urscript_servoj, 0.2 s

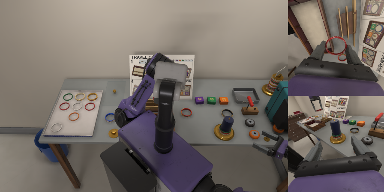R joints 82 45 73 59 152 92 -138, 583 -179 877, -8 98 -21, 100 8 0, 94. L joints 160 -17 -29 129 48 -54 -98, 371 359 918, -1 1 -100, 90 44 -1, 66. Torso joints 671. Base. Camera -271 -296 1858, 44 55 -71, 76 -65 -2
servoj([1.4278, 0.7793, 1.2724, 1.0370, 2.6528, 1.5994, -2.4078]) # right
rq_move(0) # right
servoj([2.7909, -0.3009, -0.4997, 2.2510, 0.8342, -0.9374, -1.7103]) # left
rq_move(76) # left
set_torso([0.671])
set_base([0.000, 0.000, 0.0000])

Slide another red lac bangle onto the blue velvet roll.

servoj([1.4285, 0.7792, 1.2724, 1.0372, 2.6529, 1.5983, -2.4063]) # right
servoj([2.8520, -0.2753, -0.2933, 2.1946, 0.7226, -0.9306, -1.5484]) # left
rq_move(81) # left
set_base([0.000, 0.000, 0.0001])
